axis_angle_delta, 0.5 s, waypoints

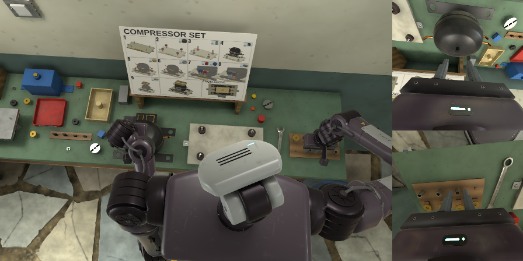R 368 -350 48, 0 0 -100, -1 100 0, 25. L 359 309 211, 41 0 -91, 0 100 0, 44. Base. Camera -20 76 1339, 32 2 -95, 6 -100 0

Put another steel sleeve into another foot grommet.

right position: -0.1 0.0 -1.4; gripper: 2.8
left position: 0.0 0.0 0.0; rotation: -0.99 -0.08 -0.07 0.1
base: 0.0 0.0 0.0
